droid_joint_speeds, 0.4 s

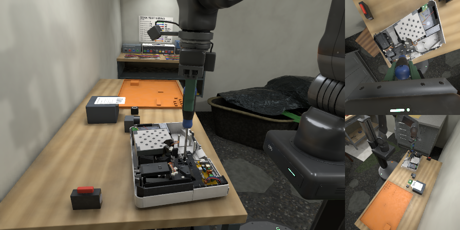R joints -19 24 91 0 65 32, 494 78 212, 0 0 -100, -22 -97 0, 32. Torso joints 490. Camera 566 523 379, -7 -91 -41, -100 6 5

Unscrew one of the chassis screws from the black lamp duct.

[-0.01, 0.00, 0.00, -0.01, 0.01, -2.04, 0.79, 0.000]
